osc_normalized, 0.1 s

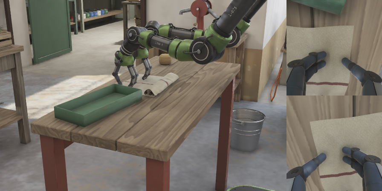R 684 -71 17, -2 0 -100, -100 0 2, 36, tips 0 -27 145, 12 26 147, -12 26 147. L 683 77 17, -2 0 -100, 100 0 -2, 34, tips 0 25 145, 12 -26 147, -12 -26 147. Base. Camera -87 1468 511, 41 -85 -33, -90 -44 -1

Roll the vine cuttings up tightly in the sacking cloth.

[0.000, 0.000, 0.000, 0.000, 0.000, 0.000, 0.43, 0.000, 0.000, 0.000, 0.000, -0.007, -0.004, 0.000, -0.011, -0.005, -0.002, 0.003, 0.001, 0.005, -0.004, 0.000, 0.39, 0.000, -0.013, -0.002, 0.000, 0.000, 0.000, 0.000, 0.000, 0.000, 0.000, 0.000, 0.000]
